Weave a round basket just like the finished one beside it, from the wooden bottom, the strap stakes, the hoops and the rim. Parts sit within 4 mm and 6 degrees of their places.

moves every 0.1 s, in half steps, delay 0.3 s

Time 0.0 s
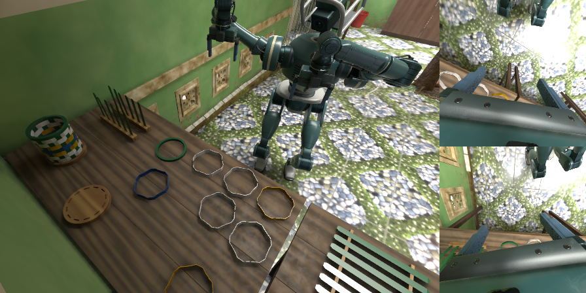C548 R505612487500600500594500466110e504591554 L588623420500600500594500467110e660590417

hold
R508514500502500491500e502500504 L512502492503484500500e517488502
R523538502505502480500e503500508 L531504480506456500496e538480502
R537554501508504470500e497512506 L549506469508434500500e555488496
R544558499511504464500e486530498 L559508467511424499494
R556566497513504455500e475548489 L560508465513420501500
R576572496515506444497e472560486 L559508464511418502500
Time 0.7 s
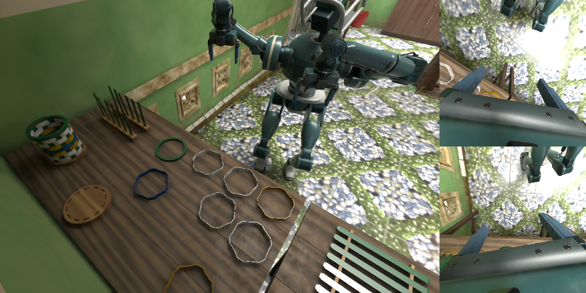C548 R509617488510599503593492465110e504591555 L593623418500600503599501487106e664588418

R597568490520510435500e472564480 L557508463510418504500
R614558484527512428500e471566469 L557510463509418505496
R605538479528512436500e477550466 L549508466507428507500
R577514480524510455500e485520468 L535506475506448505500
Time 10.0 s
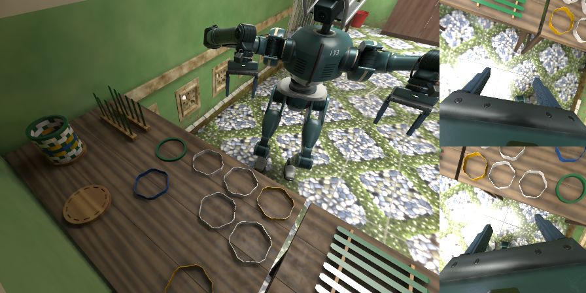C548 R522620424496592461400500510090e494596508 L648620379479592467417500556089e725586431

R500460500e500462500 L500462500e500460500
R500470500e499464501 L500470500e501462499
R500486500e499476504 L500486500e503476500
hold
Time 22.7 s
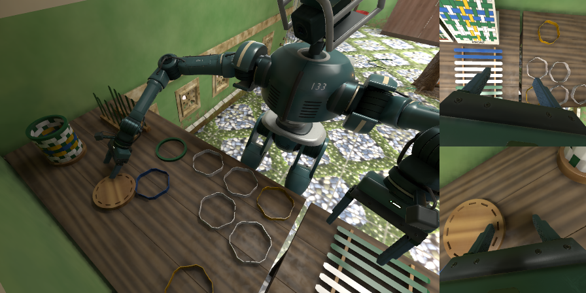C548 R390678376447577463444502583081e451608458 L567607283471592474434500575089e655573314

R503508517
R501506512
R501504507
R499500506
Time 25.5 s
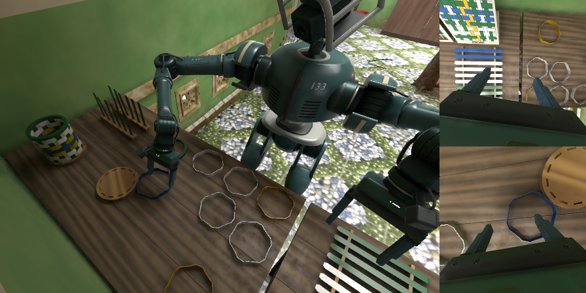C548 R451668355482593468413500549089e449603446 L567607283471592474434500575089e655573314

R611496445517474493500e528498397
R608498447515476497500e536496399
R601504453513478497500e542498405
R575514464511482497500
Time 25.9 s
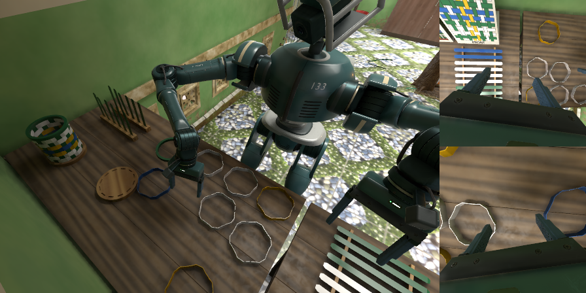C548 R476668343493597479405500531093e452604424 L567607283471592474434500575089e655573314

R548520477508486497503
R521518490
hold
R500500500500500500496
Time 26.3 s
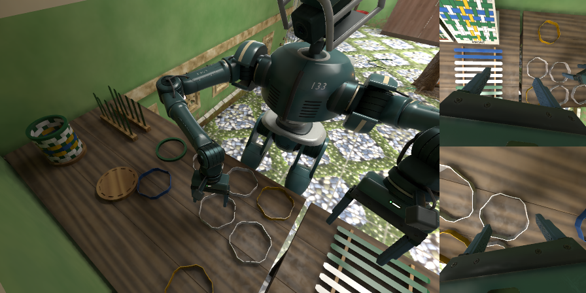C548 R496668333498599488401500515093e460604405 L567608283471592474434500575089e655573314

hold
R500500500
hold
hold
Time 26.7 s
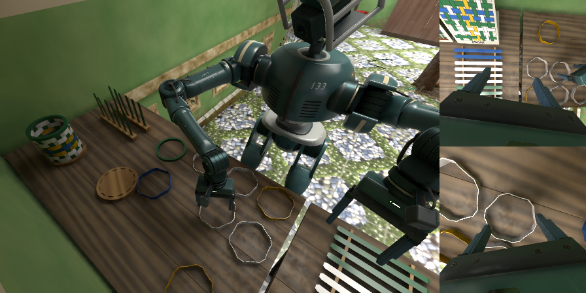C548 R499671332499599490401500512096e462605402 L567607283471592474434500575089e655573314

R505520503
R511538505500502500500
R511546505
R507540504
R504536502
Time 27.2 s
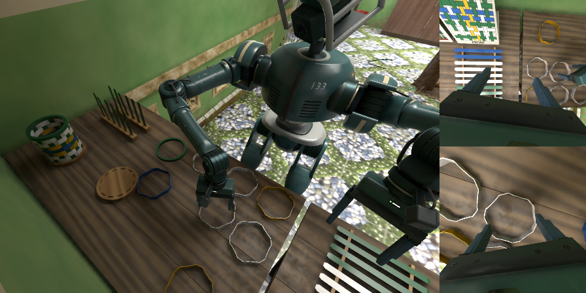C548 R499672332499599490401500512092e462606402 L567607283471592474434500575089e655573314

R502530501500500500515
R502518501
hold
hold
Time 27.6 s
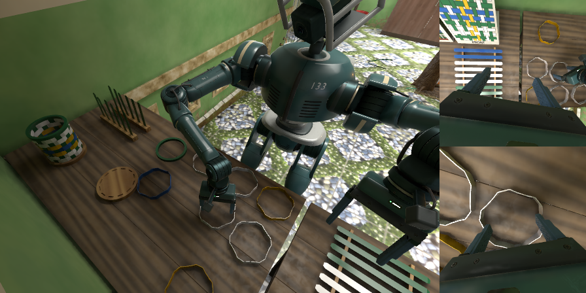C548 R501681333498599490401500513092e463610401 L567607283471592474434500575089e655573314

R500496500
R500474500
R500452500
R501446498
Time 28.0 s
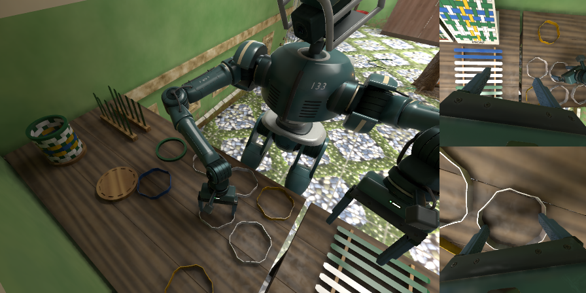C548 R501683333499599490401500513104e463612401 L567607283471592474434500575089e655573314

R500456500
R498472499
hold
hold
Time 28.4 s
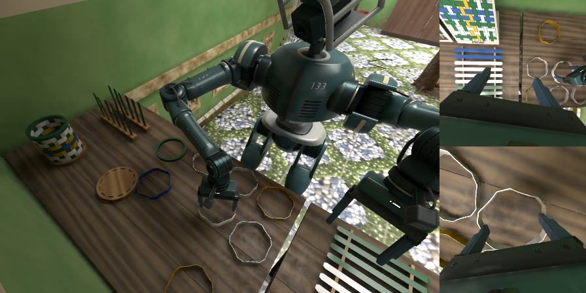C548 R501674333498599490401500513104e463608402 L567607283471592474434500575089e655573314

hold
R477500506500504500500
R451500513500506500500
R422498521500510500500
R403498527500512500500
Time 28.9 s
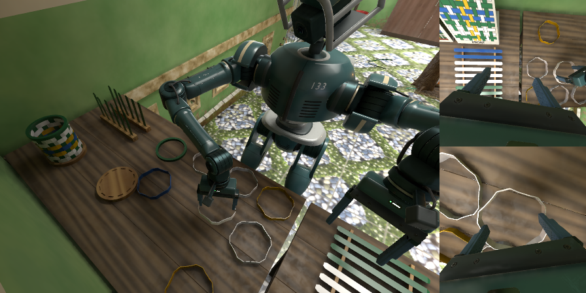C548 R501672333498599490401500513104e462606402 L567607283471592474434500575089e655573314

R392496530500514500500
R387496532500514500500
R389496533500514500500e479488554
R391496532500514500500
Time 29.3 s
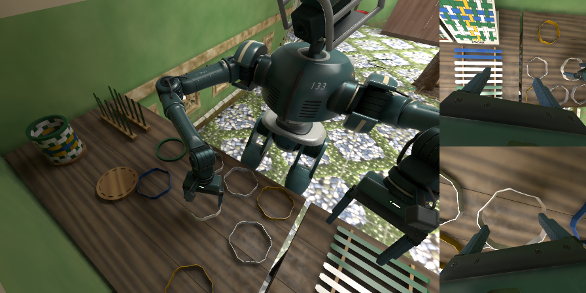C548 R486672337498599490402500520104e457606411 L567607283471592474434500575089e655573314

R392496530500516500500
R389498533500516500500
R389498533500514500500
R390498531500514500500
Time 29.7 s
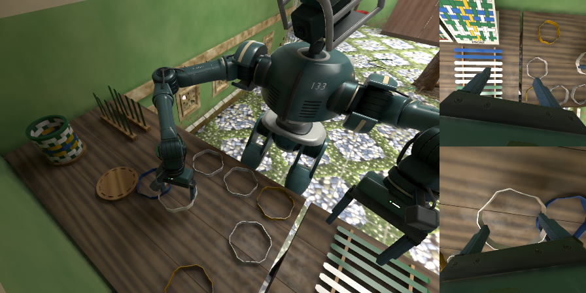C548 R463671344497599490404500530104e452604423 L567607283471592474434500575089e655573314

R390496531502514501500
R391496532502514501500
R390496531499514502500
R391498529499514502500
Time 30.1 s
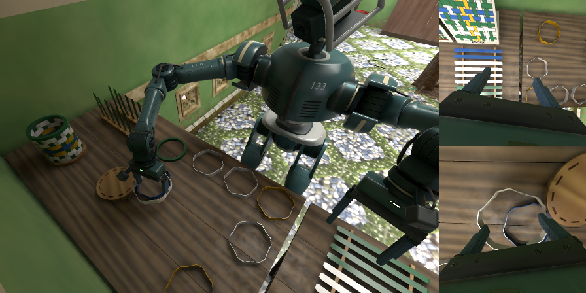C548 R439670351497599490408501540104e451604430 L567607283471592474434500575089e655573314

R399504527499514502500
R417512522502512501500
R445522515502508501500
R470526507
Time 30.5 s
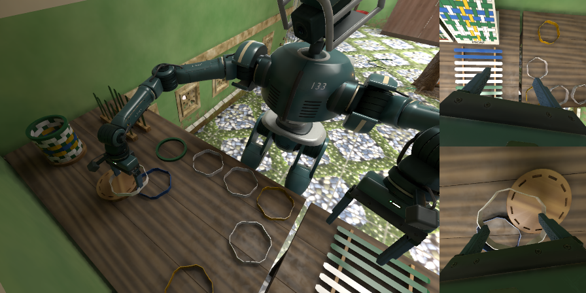C548 R415669358496600491413501549104e451605429 L567607283471592474434500575089e655573314

R487518503
R497506501499500502500
R500502500
hold
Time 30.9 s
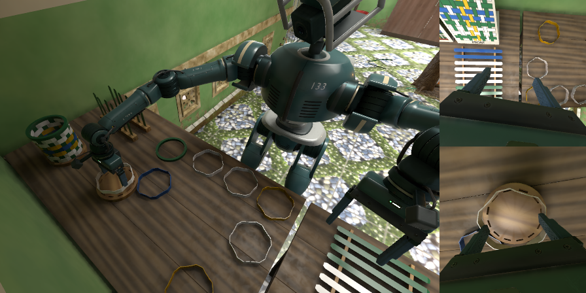C548 R402673361495600492416500555104e453607422 L567607283471592474434500575089e655573314

hold
hold
R501512498
R501524498
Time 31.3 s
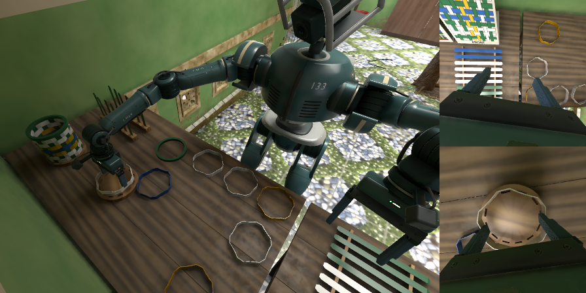C548 R402674361495600492416500555104e453608422 L567607283471592474434500575089e655573314

R501522498
hold
hold
hold
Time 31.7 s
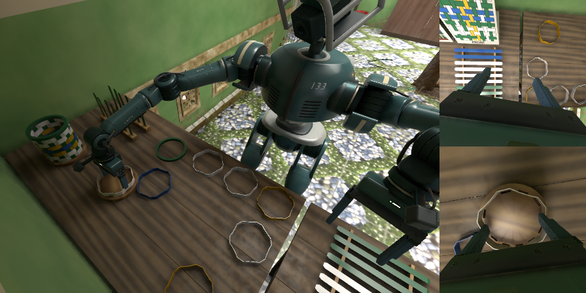C548 R402678361495600492416500555104e453609421 L567607283471592474434500575089e655573314

hold
R499500502
hold
hold
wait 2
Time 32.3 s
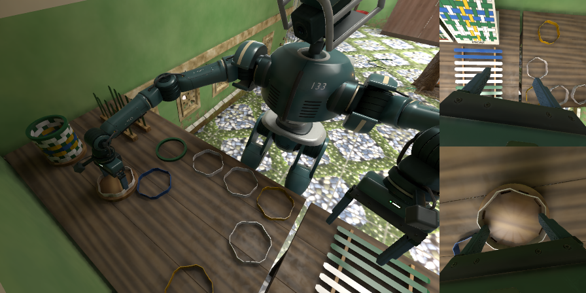C548 R402678361495600492416500555104e454609421 L567607283471592474434500575089e655573314

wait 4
R502500501500500500490
hold
R499500502500500500493
hold
R500488500
R500464500
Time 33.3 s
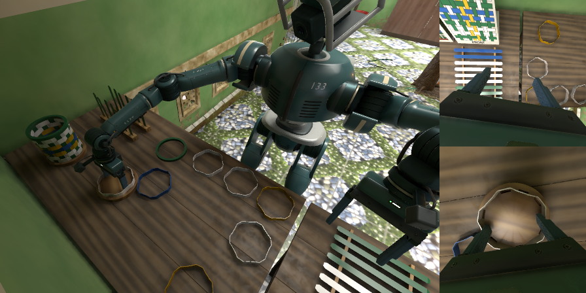C548 R402678361495600492416500555094e453609421 L567607283471592474434500575089e655573314

R497448501
R499448502
R500464500
R501482498
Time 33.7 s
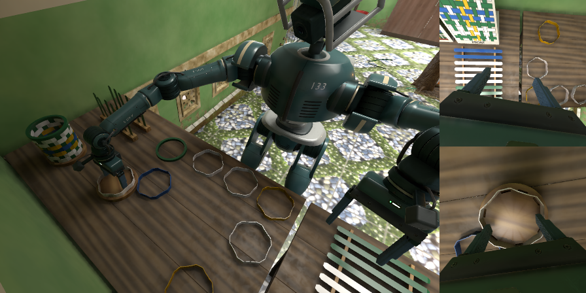C548 R402675361495600492416500555093e453608422 L567607283471592474434500575089e655573314

hold
R500500500
hold
R513502496500498500500
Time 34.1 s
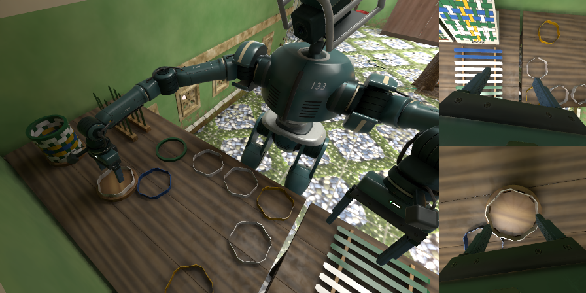C548 R402667361495599492416500555093e452604424 L567607283471592474434500575089e655573314

R534502486500494500500
R561500473500490500500
R585500461500488500500e495488513
R602500454500486500500e498490508
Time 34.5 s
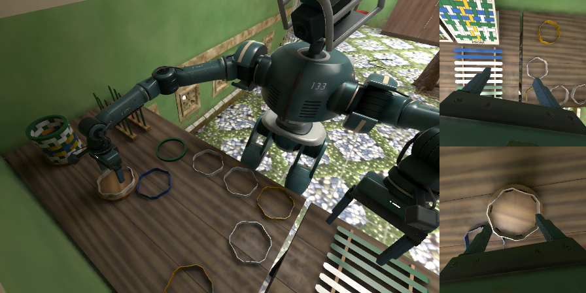C548 R404667361495600492416500554093e452604424 L567607283471592474434500575089e655573314

R610500453500484500500e500496496
R610500451500484500500
R610504451500484500500
R611504449501484498500
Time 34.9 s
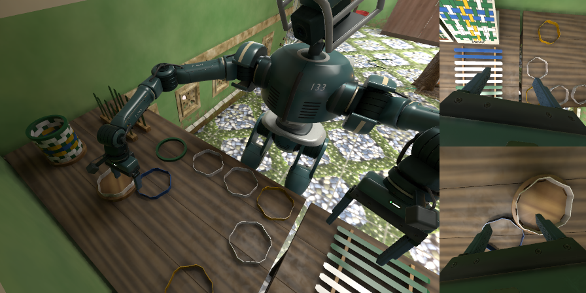C548 R422667352495599491411499545093e451603427 L567607283471592474434500575089e655573314

R609500450501484498500
R611498449499484497500
R609500450498484499500
R612500447500484500500
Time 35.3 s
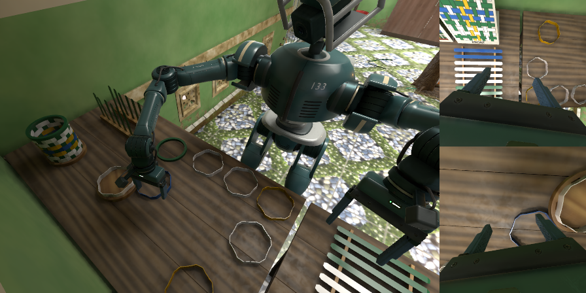C548 R446667342496599491406499535093e452603422 L567607283471592474434500575089e655573314

R611500449500484500500e529498439
R611498449500482500500e535498437
R610498451500482500500e540500435
R609500450501484498500e546498432
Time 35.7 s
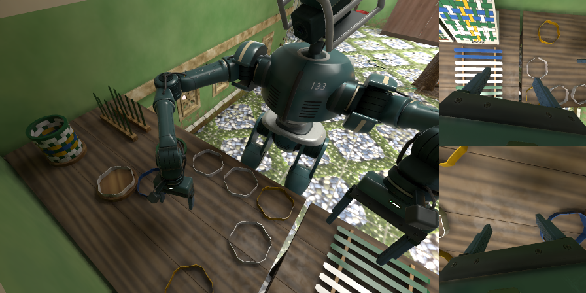C548 R469667331497599490403499523093e457604411 L567607283471592474434500575089e655573314

R608500452500484500500e552502434
R606498451498484499500e558506435
R608498452498484499500e565504434
R607506454500486500500e569506441
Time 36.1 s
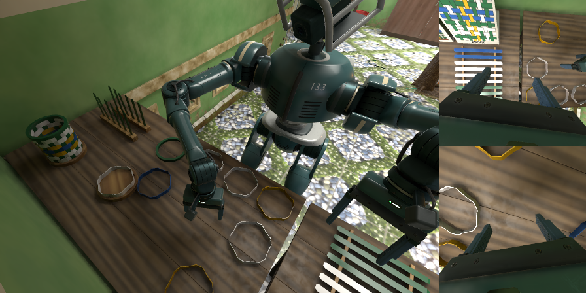C548 R493667320498600490401500511093e465603397 L567608283471592474434500575089e655573314

R604504454500486500500e574504443
R587508461498488499500
R557520475498490499500
R530522486
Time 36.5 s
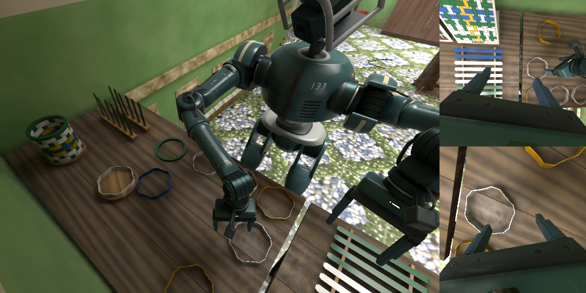C548 R516667310500600490400500500093e479604383 L567608283471592474434500575089e655573314

R510512494
hold
R500500500
hold
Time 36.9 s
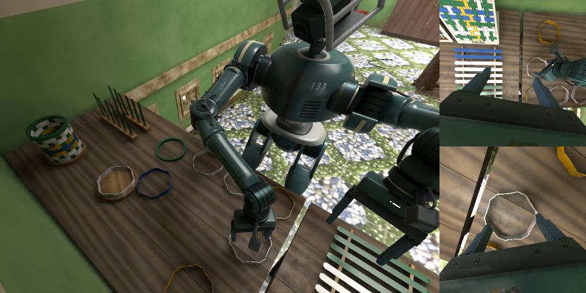C548 R527671306501599490400500494093e490606376 L567607283471592474434500575089e655573314

R502508501500484500500
R505524503500456500500
R505536503500444500500
R505540503500450500500
R504540502500466500500
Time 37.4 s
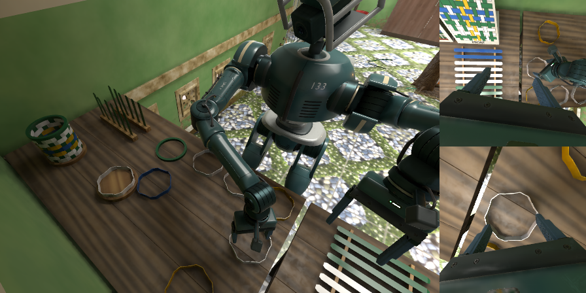C548 R527672306502599490401500485093e490607376 L567607283471592474434500575089e655573314

R502538501
R500528500500498500514
R500514500
hold
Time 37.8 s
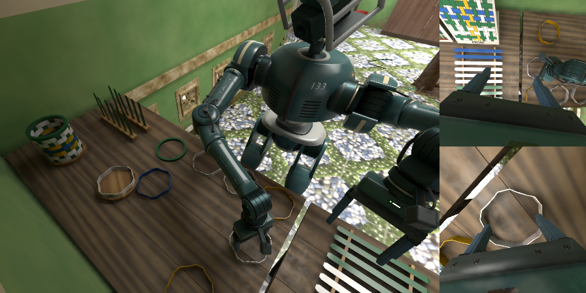C548 R528680306505599491411500455093e491611376 L567607283471592474434500575089e655573314

hold
R500488500
R500464500
R500446500
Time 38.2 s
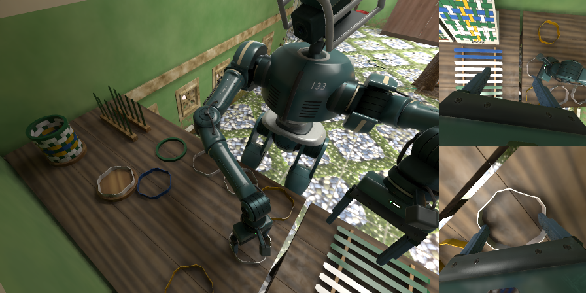C548 R528683306505599491411500455104e492613376 L567607283471592474434500575089e655573314

R500446500
R500462500
hold
hold
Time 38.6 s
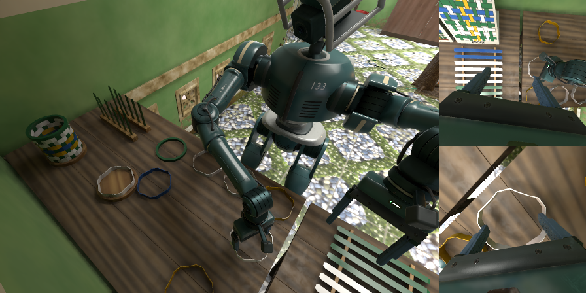C548 R528675306505599491410500456104e491610376 L567607283471592474434500575089e655573314

R500500500
hold
R488498505
R465498516500504500500
R436498528500508500500
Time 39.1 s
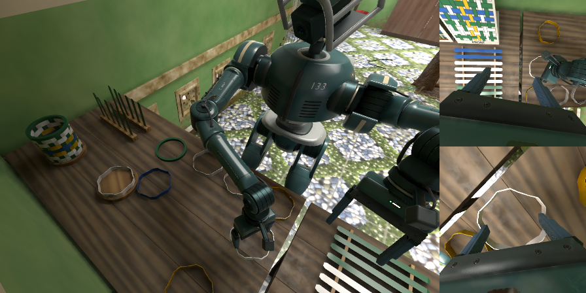C548 R528672306505599491410500456104e490607376 L567607283471592474434500575089e655573314

R408496538500510500500
R393494546500512500500
R387494550500514500500
R389494551500514500500
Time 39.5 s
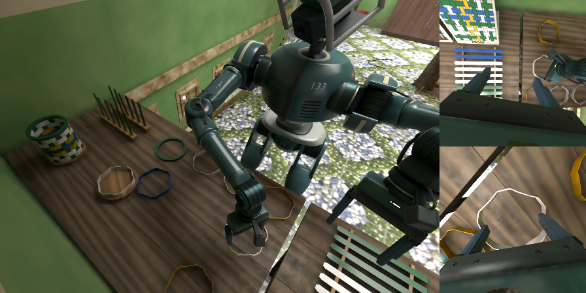C548 R521672309504599491409500458104e484607380 L567607283471592474434500575089e655573314

R387494550500512500500
R388496548502512501500
R388496548503514499500
R387496550501514498500
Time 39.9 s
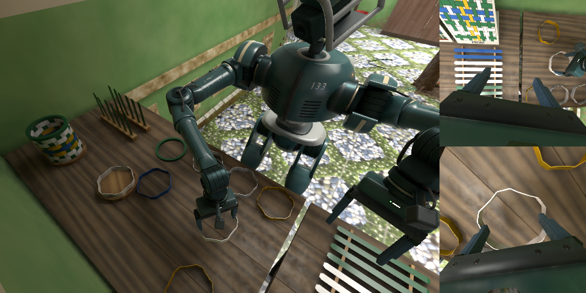C548 R498670320503599490406500467104e468606394 L567607283471592474434500575089e655573314

R387494550500514500500
R390494547502512501500
R389494546502512501500
R390494549500514500500
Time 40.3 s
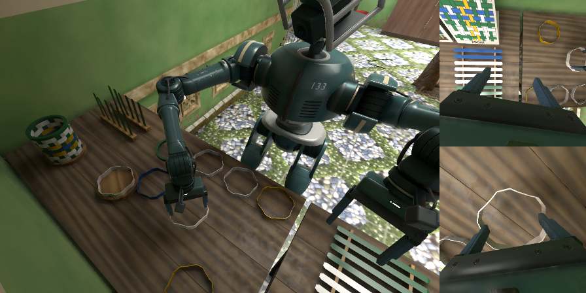C548 R474669330503599490403500476104e458605409 L567607283471592474434500575089e655573314

R386494552500514500500
R384494551499514502500
R385494549499514502500
R388494548500514500500
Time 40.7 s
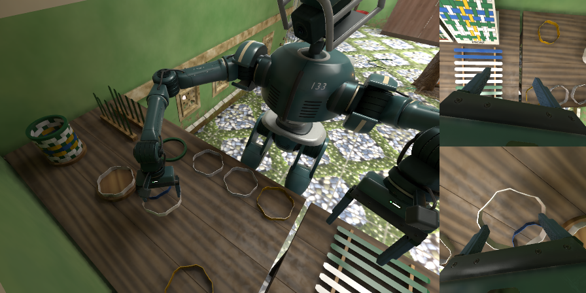C548 R450668340502599490401500486104e453604420 L567607283471592474434500575089e655573314

R389494546502512501500
R391498546502512501500
R402506542500512500500
R423516532499510502500
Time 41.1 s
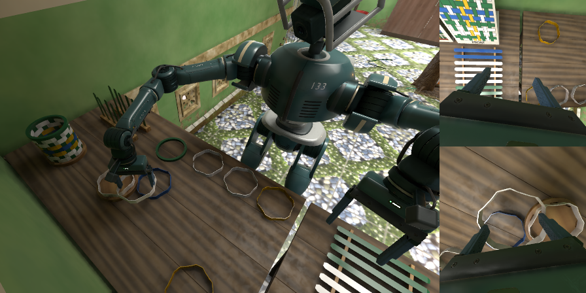C548 R425667351501599489400500496104e451604426 L567607283471592474434500575089e655573314

R454526519
R479524510501502503500
R494514504
hold
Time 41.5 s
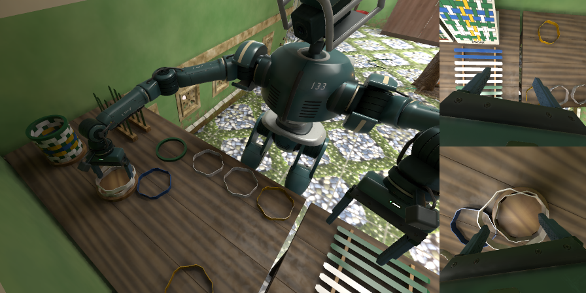C548 R405668360500599490400501504104e453605423 L567607283471592474434500575089e655573314

hold
hold
hold
R499506497
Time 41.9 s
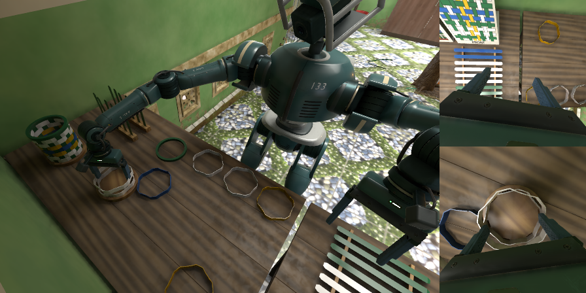C548 R402671361499599490400500505104e453607421 L567607283471592474434500575089e655573314

R499514497
R501512498
hold
hold
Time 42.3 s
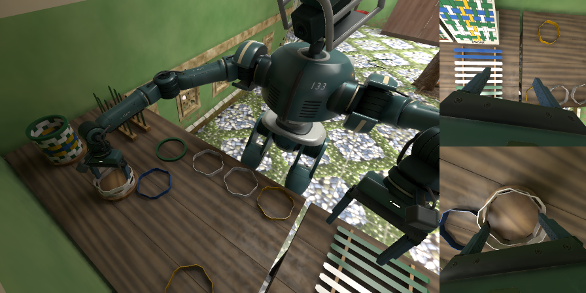C548 R402672361499599490400500505104e453607421 L567607283471592474434500575089e655573314

R501502503
hold
R501500503
R502500501
hold
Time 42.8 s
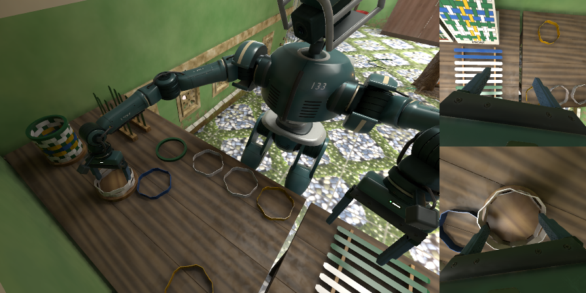C548 R402673361499599490400500505104e453608421 L567607283471592474434500575089e655573314

hold
hold
hold
R498498499
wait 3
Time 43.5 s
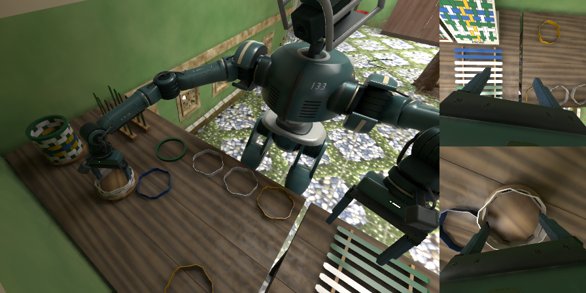C548 R402673361499599490400500505104e453608421 L567607283471592474434500575089e655573314

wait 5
R500500500500500500490
hold
hold
hold
